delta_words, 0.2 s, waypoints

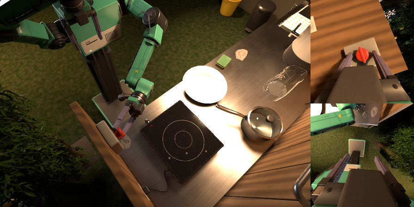R -235 473 491, 0 100 0, -78 0 -62, 80. L -124 628 200, -39 -12 -91, -15 -97 19, 63. Camera 1282, 1 89 45, 100 -1 0

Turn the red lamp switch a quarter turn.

R right 0 tipaway 0 L right 0 tipnear 7 tipright 5
